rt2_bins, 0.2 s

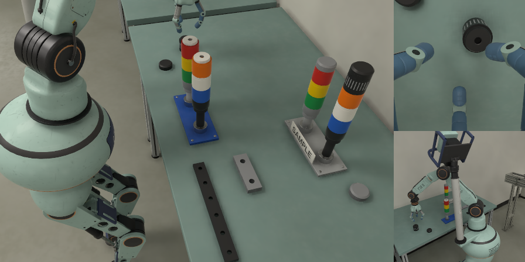R 382 354 126, -1 0 -100, 70 71 -1, 64, tips 0 -39 147, 34 20 146, -35 20 147. Base. Camera 132 -787 804, 17 66 -73, 97 -24 1

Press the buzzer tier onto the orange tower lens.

0 130 144 107 128 128 128 141 128 128 128 128 128 128 128 128 128 128 128 128
